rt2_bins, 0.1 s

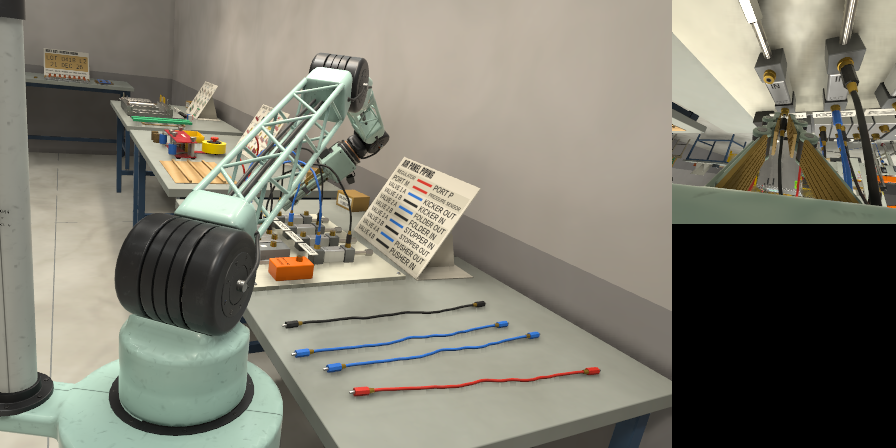R 1011 -31 99, -10 70 -71, -99 -14 0, 13. Base. Camera -617 -176 534, 96 -1 -29, 3 -99 13

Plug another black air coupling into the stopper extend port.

0 128 128 126 128 128 128 255 128 128 128
